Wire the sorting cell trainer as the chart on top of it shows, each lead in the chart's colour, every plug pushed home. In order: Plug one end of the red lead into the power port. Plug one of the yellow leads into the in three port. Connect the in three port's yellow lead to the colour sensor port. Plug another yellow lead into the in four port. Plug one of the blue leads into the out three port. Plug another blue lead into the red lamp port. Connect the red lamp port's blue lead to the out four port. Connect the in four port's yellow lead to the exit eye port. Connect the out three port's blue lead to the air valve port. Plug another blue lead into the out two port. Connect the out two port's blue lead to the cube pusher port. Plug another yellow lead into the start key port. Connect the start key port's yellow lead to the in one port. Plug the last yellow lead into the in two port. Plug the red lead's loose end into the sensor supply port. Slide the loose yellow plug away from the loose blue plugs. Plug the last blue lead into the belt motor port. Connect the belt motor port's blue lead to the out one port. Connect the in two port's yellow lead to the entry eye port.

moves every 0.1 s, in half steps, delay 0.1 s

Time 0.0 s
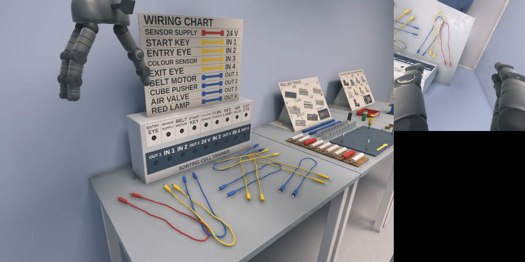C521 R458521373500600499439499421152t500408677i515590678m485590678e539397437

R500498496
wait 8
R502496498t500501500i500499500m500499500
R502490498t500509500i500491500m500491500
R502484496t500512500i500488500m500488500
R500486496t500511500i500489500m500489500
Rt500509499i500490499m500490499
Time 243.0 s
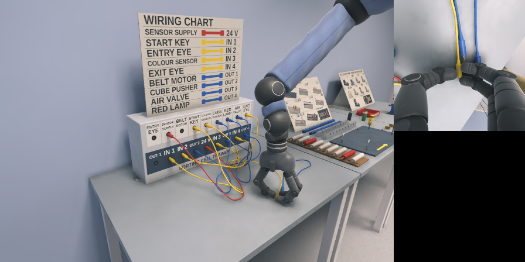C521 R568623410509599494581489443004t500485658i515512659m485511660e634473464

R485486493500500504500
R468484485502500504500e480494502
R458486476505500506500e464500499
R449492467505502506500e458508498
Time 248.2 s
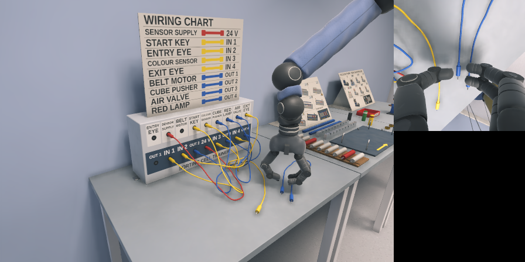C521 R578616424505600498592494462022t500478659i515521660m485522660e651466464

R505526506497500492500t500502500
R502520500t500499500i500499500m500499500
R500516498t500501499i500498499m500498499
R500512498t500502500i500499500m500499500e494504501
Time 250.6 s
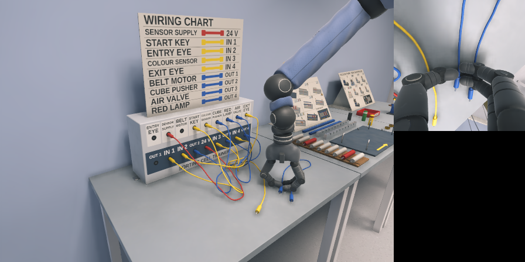C521 R578624426510599496592489462000t500487657i515509659m485511660e646469464

R502488498
R498476498502504500500
R490462497502510500500i500498499m500496498
R478448500500520502500
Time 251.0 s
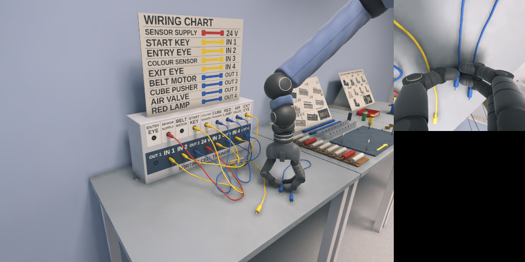C521 R578621426510599496591490460000t500487658i515509660m485510660e647467464

R464438503500532502500t500503499
R448432505500544502500e494476503
R432432506500554502500e482472506
R421438509500558502500
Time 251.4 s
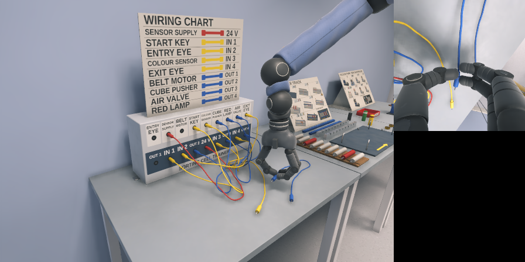C521 R569608427506600494578491438000t500487658i515509660m485510660e647461465

R417446510502560502500
R413448510502562502500i500498499
R411450510502560504500
R409450510502560504500e452488502
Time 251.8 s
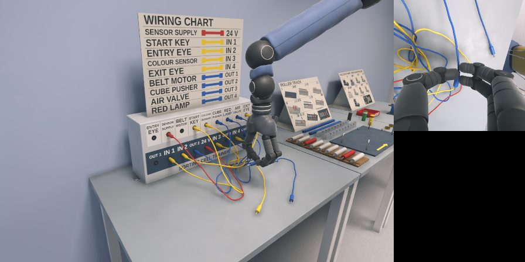C521 R551597429502600493544493411000t500487659i515509660m485510660e639459465

R410450508502560504500
R410450508504560502500
R411452510504560502500
R410450508504560502500
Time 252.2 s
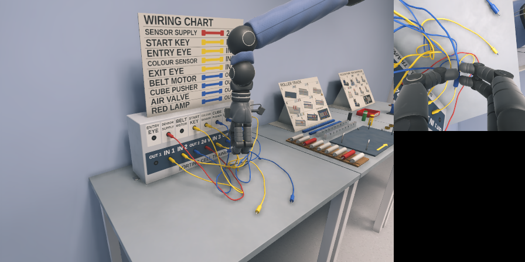C521 R532587431498600495502495400000t500487659i515508660m485510660e626457465

R411452510504562502500e435490496
R409454510504560502500e425488493
R409460512506560501500e425492491
R417476518506558499500e427500489
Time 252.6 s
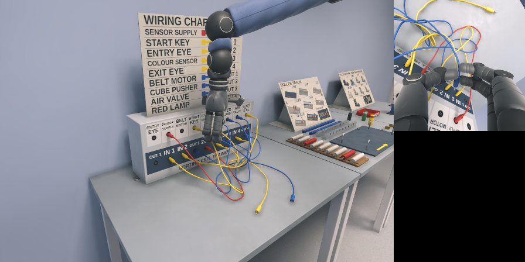C521 R513578434496600499459497409000t500487659i515508660m485510660e612454464

R428490525504556500500e435508488
R446506529504544500500e449514489
R464514525504534502500e465518491
R483516514502520502500
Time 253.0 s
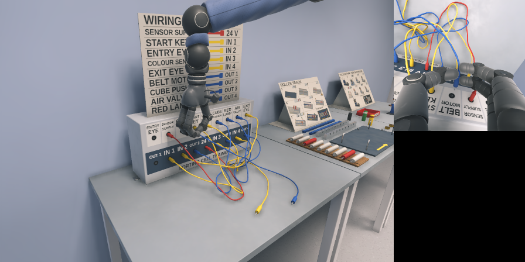C521 R499578440497600503429500429000t500487659i515508660m485510660e600456462

R494510505502510502500
R500504498
R500500496
hold
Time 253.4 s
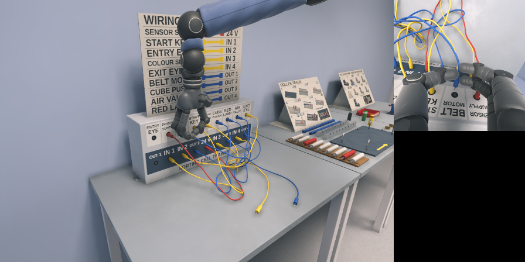C521 R498580441497600504424500435000t500487659i515508660m485510660e599458461

R500498498
hold
hold
hold
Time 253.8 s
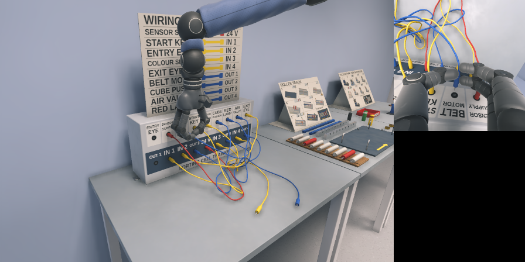C521 R497580441496600504424500435000t500487659i515508660m485510660e599458461

hold
hold
R498496500
R496496502500498500500
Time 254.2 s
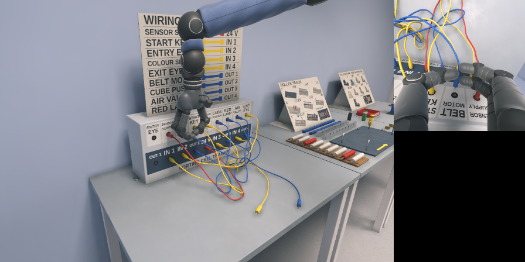C521 R497580442496600504424500435000t500487659i515508660m485510660e599458461

R494496505
R494498505500496498500
R494498505
R494496505500496500500
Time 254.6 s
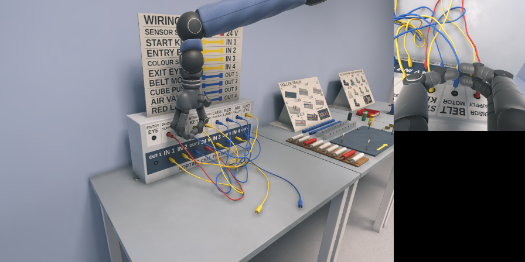C521 R496580443497600504426500433000t500487659i515508660m485510660e598457461

R494496505
R496496504500496500500
R496500504
R494502505
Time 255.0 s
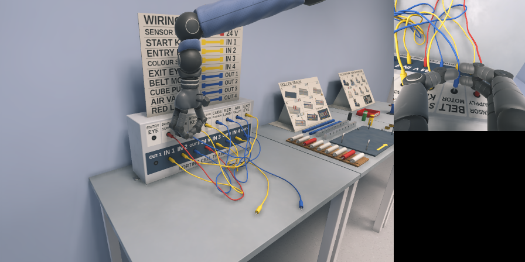C521 R495580445497600503427500431000t500487659i515508660m485510660e598457461

R494502505
R494498505
R497496506
R497494508
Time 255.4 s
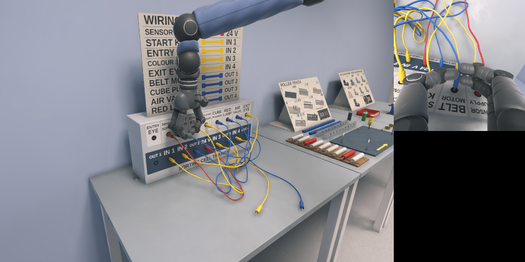C521 R494581446497600503427500431000t500487659i515508660m485510660e597458461

R497494508
R497496506
R496496504t500503498i500498499m500496498
Rm500495498
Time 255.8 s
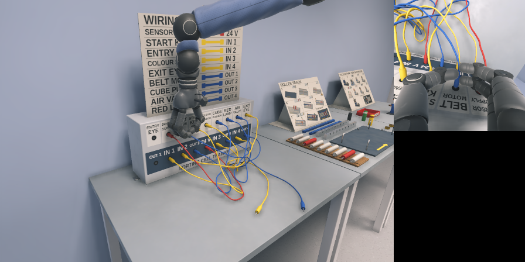C521 R494581447497600503428500431000t500487659i515508660m485510660e597458461

R500496498
Rt500504498i500497499
hold
Rt500505497i500497498m500494497
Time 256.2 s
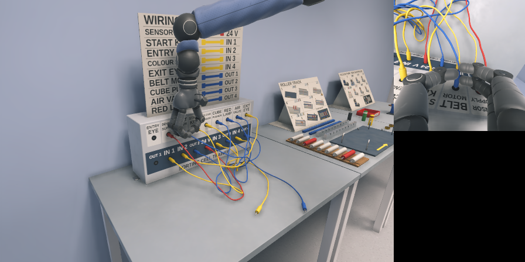C521 R494581447497600503427500431000t500487659i515507659m485510660e597458461

Rt500503498i500499499m500496498
hold
hold
hold
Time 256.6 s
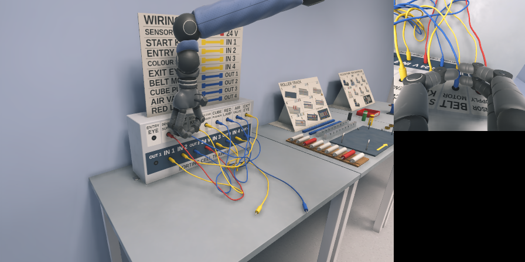C521 R494581447497600503427500431000t500487659i515507659m485510660e597458461

R500496498
R500494500
R496494502
R494494505
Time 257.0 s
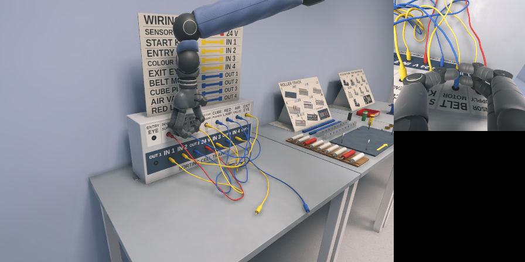C521 R494581447497600503427500431000t500487659i515507659m485510660e597458461

R491496509m500495498
R489496511t500504498i500498499
R489494513
R491496511
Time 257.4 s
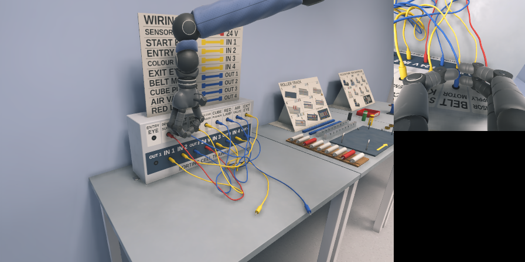C521 R493581448497600503427500431000t500487658i515507659m485510660e596458460

Rt500505497i500497498m500494497
hold
Rt500506497i500496498m500493497
hold
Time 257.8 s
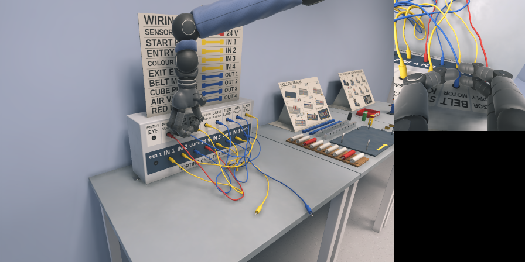C521 R493581448497600503427500431000t500488658i515507659m485510660e596458460

Rt500507496i500496498m500492496
R491494509
Rt500508495i500495497m500491496
hold
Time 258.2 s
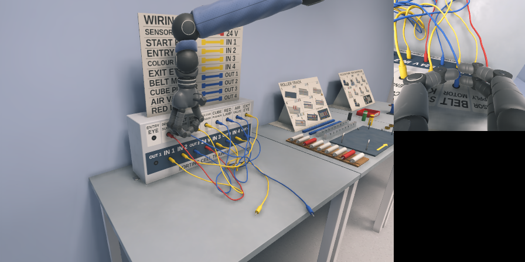C521 R493581448497600503427500431000t500488658i515506659m485510660e596458460

hold
Rt500509494i500494497m500490495
hold
Rt500510494m500489495
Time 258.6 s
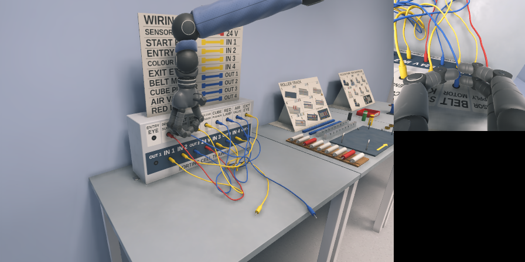C521 R493581448497600503427500431000t500488658i515506659m485510660e596458460

Rt500511493i500494496
hold
Rt500512493i500493496m500488494
hold
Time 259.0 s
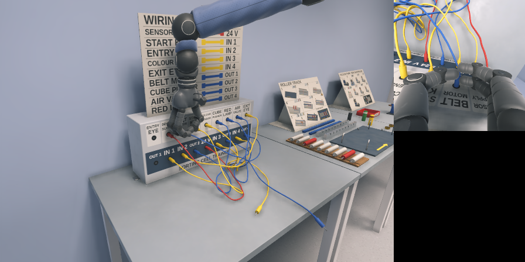C521 R493581448497600503427500431000t500488658i515506659m485511661e596458460

Rt500512492i500492495m500487493
hold
Rt500513492i500491495m500486493
Rt500514491m500485492
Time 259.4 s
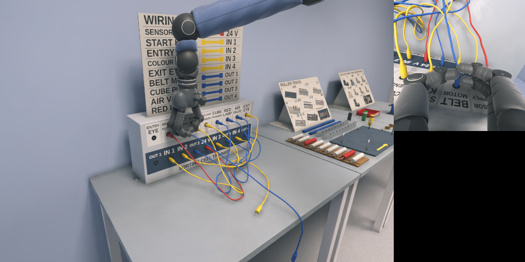C521 R493581448497600503427500431000t500488658i515505659m485511661e596458460

hold
Rt500515490i500490494
hold
Rt500516489i500490493m500484491
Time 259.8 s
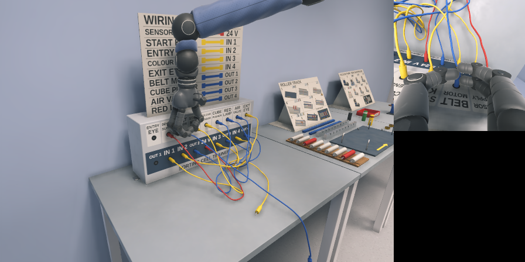C521 R493581448497600503427500431000t500489658i515505659m485511661e596458460

hold
hold
Rt500517489i500489493m500482491
hold
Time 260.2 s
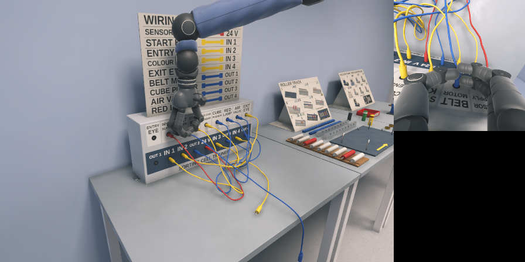C521 R493581448497600503427500431000t500489658i515504659m485511661e596458460

hold
Rt500518488i500488493m500482490
hold
hold
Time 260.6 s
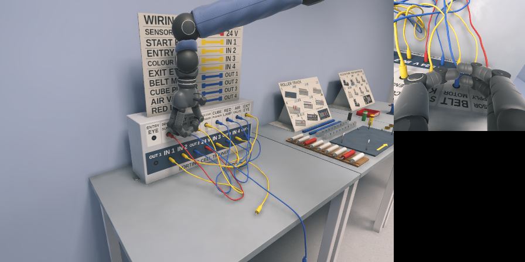C521 R493581448497600503427500431000t500489659i515504659m485511661e596458460

hold
hold
hold
hold
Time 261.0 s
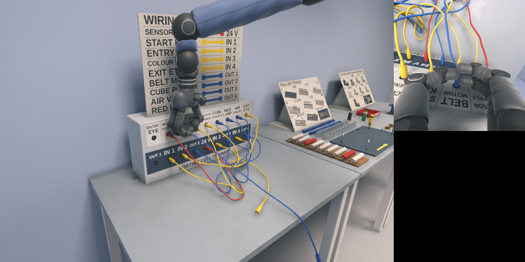C521 R493581448497600503427500431000t500489659i515504659m485511661e596458460

hold
hold
hold
hold
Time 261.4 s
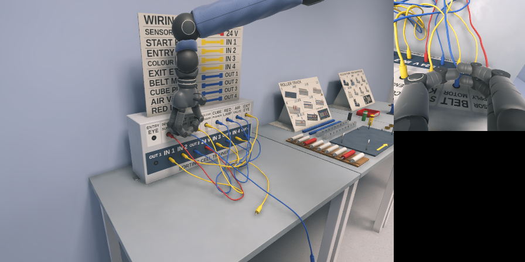C521 R493581448497600503427500431000t500489659i515504659m485511661e596458460

hold
hold
hold
hold
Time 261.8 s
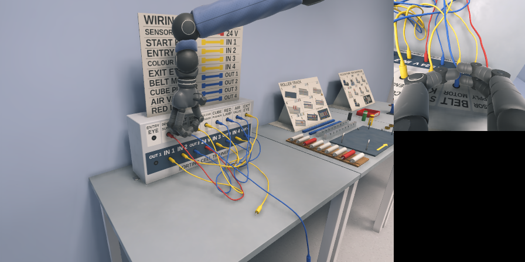C521 R493581448497600503427500431000t500489659i515504659m485511661e596458460

hold
hold
hold
hold
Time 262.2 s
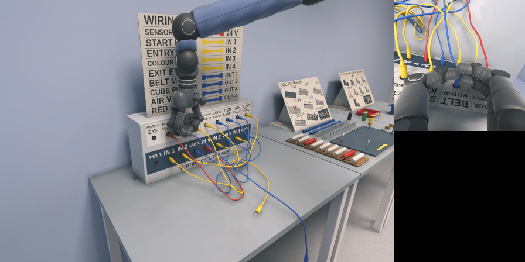C521 R493581448497600503427500431000t500489659i515504659m485511661e596458460

hold
hold
hold
hold
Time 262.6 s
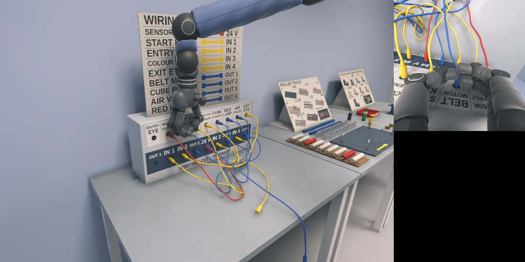C521 R493581448497600503427500431000t500489659i515503659m485511661e596458460

hold
hold
hold
hold
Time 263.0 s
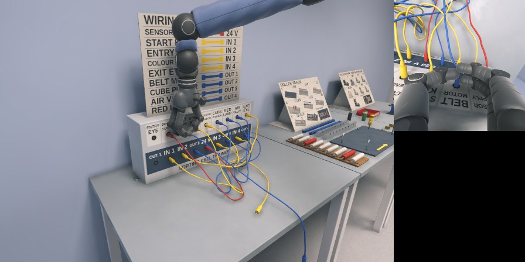C521 R493581448497600503427500431000t500489659i515503659m485511661e596458460

hold
R491496507t500518487
R492496505t500514490i500493495m500485492
R494496503t500503496i500503499m500496496
R496496500t500494500i500512501m500505499
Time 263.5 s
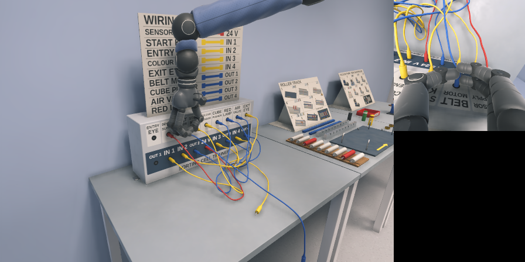C521 R493581448497600503427500431000t500489659i515504659m485511661e596458460

R498492500t500492500i500514501m500507499
R500486498t500491501i500513502m500508500
R504478498500496500500t500492501i500506501m500505500
R509472491500490500500t500496500m500501500
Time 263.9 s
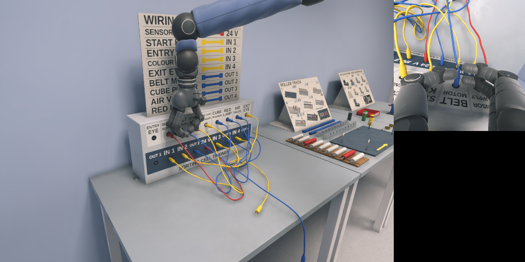C521 R493579448497600503428500431014t500481659i515518660m485517660e597457461

R520468482500480500500t500501500i500499500
R530468475500468500500
R541476468500456498500t500502500
R549488461500446498500t500496500i500504500m500505500e533484507
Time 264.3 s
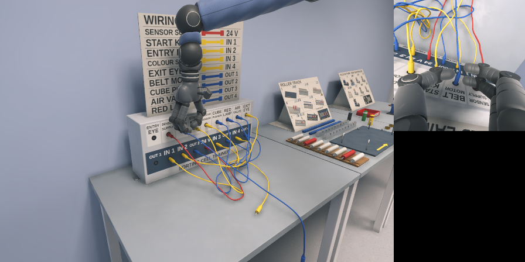C521 R497574445496600503441500419014t500481659i515518660m485517660e603453462

R553500459498442498500t500491500i500509500m500509500e537488509
R553508459498440498500
R554520459498440498500
R551516461500440498500
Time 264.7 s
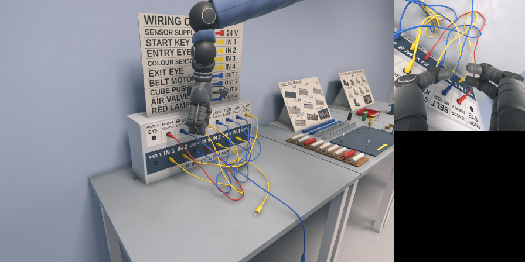C521 R509575437496600501480500402030t500473659i515525660m485525660e610452464

R553524459500440498500
R551524459500438498500e526504504
R551524459498438498500e526500504
R551524461500440498500
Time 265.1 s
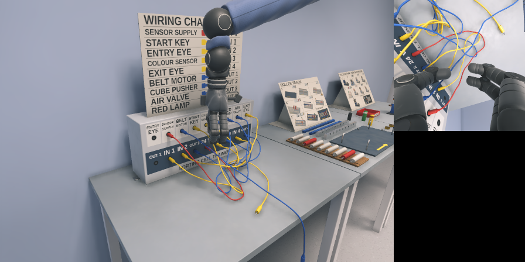C521 R519580429497600500525500403032t500472659i515526660m485526660e616452465

R551524459500440498500
R551524459500440498500
R551526461500440500500
R553526461500440500500e526510502
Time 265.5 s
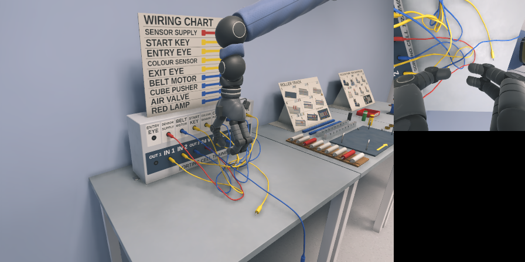C521 R530586421498600499564500423032t500472659i515526660m485526660e620454465

R553524459500440498500e520508502
R551524459500440498500e516510501
R551526459500440500500e516510499
R551524459500440500500
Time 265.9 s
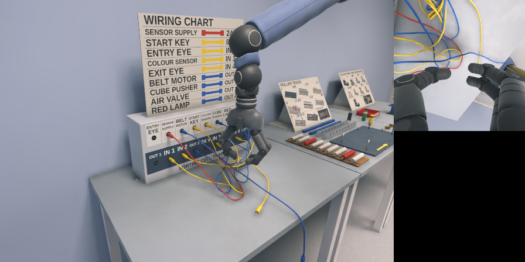C521 R541592414499600499591500458032t500472659i515526660m485526660e623456465

R551524461500440500500
R553526459500440498500
R551524461500440500500
R551524459500440500500e518514500
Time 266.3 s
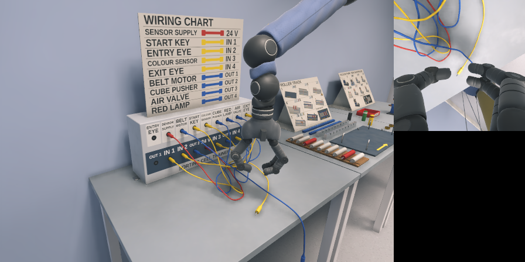C521 R552597406500600499600500501032t500472659i515526660m485526660e626459465

R553526459502440500500e514514501
R549524459502440500500e512518499
R547526462500442500500e524528498
R543530466500446500500e538544497
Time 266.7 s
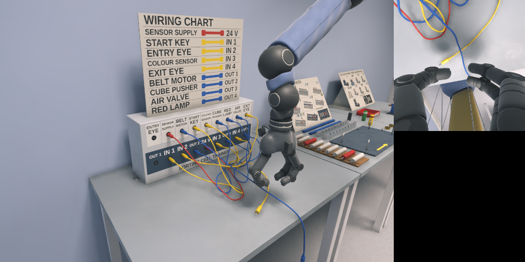C521 R562603398500600500590500543032t500472659i515526660m485526660e628463465

R538532472500454500500e535548493
R526528480500466500500e524532496
R513522489500478500500e512518497
R503516494500488500500e508510499
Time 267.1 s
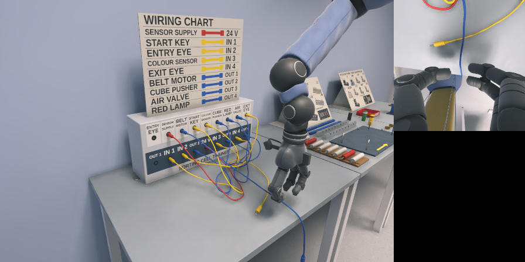C521 R569610393500600500573500568032t500472659i515526660m485526660e631470464

R502508496e508502501
Re508502499
hold
hold
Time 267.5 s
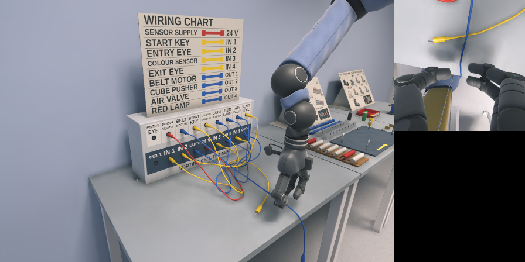C521 R569612393500600500571500571032t500472659i515526660m485526660e631471464

R500498498
hold
R500498498500498500500
hold
hold
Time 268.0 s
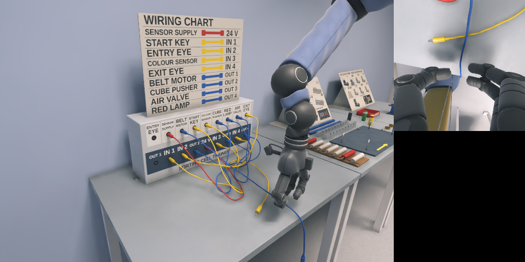C521 R569612393500600500570500571032t500472659i515526660m485526660e631471464

R502502496507498505500t500506500i500496500m500496500
R504506496511496511500i500495500m500495500
R509512493518494518500t500502500i500499500m500499500
R511514493520494524500t500501499i500499499m500499499e567536490
